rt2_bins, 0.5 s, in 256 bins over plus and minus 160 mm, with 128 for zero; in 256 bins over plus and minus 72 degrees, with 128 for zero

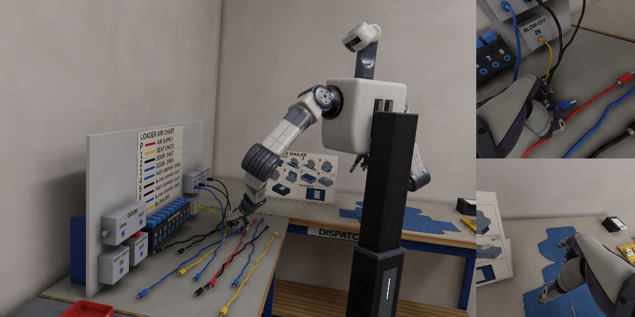R 391 -460 228, 36 4 -93, 10 -99 0, 72, tips 15 -12 123, 15 105 124, 6 43 74, -10 40 66, -22 39 60. L 352 319 13, 17 -31 -93, -88 -47 0, 8, tips 17 -30 106, 18 -64 108, 6 -43 74, -10 -40 66, -22 -39 60. Base. Camera -927 1199 574, 82 -55 -16, -54 -84 7

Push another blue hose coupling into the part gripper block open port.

0 128 128 128 128 128 128 65 128 128 128 128 128 128 128 128 128 128 128 128 128 128 128 129 129 116 128 128 126 232 128 128 128 128 128 128 128 128 128 128 128 128 128 128 128 128 128 128
